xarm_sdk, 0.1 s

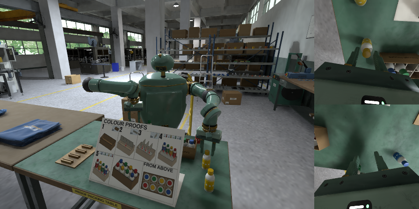R 369 -238 1020, 0 0 -100, -11 -99 0, 45. L 662 107 949, 0 0 -100, -65 -76 -1, 42. Base. Camera 1319 -252 1432, -94 16 -31, 17 99 -1
right.set_servo_cartesian([368.9, -238.4, 1019.9, 179.8, 0.2, -6.1])
right.set_gripper_position(344)
left.set_servo_cartesian([662.2, 107.3, 949.3, -179.7, 0.0, -40.8])
left.set_gripper_position(324)
base.move(0.0, 0.0, 0.0)

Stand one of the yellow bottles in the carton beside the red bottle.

right.set_servo_cartesian([368.9, -238.6, 1019.9, 179.8, 0.2, -6.1])
left.set_servo_cartesian([662.1, 107.0, 949.4, -179.7, 0.0, -40.8])
